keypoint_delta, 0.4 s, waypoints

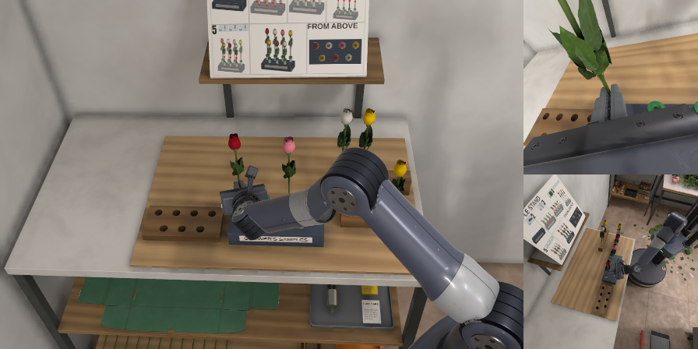R -109 1066 990, -18 44 88, 98 0 20, 4. Base. Camera 2014, -3 72 69, 100 5 0

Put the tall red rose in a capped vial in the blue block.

R501505500505500500496500499 B500500500
